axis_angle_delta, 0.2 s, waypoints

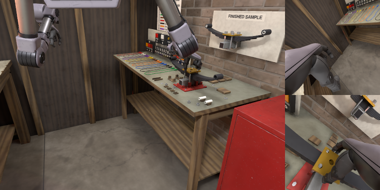R 395 -560 979, 2 -1 -100, 33 -94 1, 80, tips 15 -3 125, 25 92 125, 5 92 125, -12 43 56, -28 40 51. L 441 300 1143, 0 0 -100, -100 1 0, 38, tips 15 -10 115, 24 -82 117, 5 -43 74, -11 -40 66, -27 -38 59. Base. Camera -801 -149 1353, 91 -6 -41, -7 -100 -1

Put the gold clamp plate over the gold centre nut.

right position: 0.0 0.0 -0.4; gripper: 6.2; thumb: 0.2 3.9 -0.2; index: -0.2 -2.1 0.0; middle: 0.0 -1.8 -0.2; ring: 0.0 0.0 0.0; little: 0.0 0.0 0.0
left position: 0.0 0.0 0.0; gripper: 3.8; thumb: 0.0 0.0 0.0; index: 0.0 0.0 0.0; middle: 0.0 0.0 0.0; ring: 0.0 0.0 0.0; little: 0.0 0.0 0.0
base: 0.0 0.0 0.0
